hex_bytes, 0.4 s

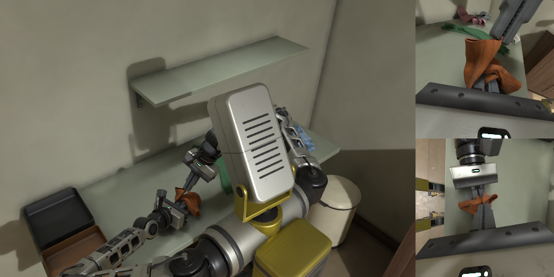R -65 805 803, -46 88 -12, -76 -32 57, 2. L -65 886 810, 58 28 76, 79 0 -61, 4. Base. Camera 917, 0 60 80, 100 0 0

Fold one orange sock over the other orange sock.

79B7C87CF7D77FB7EFF77800800800800800800FFF800800800
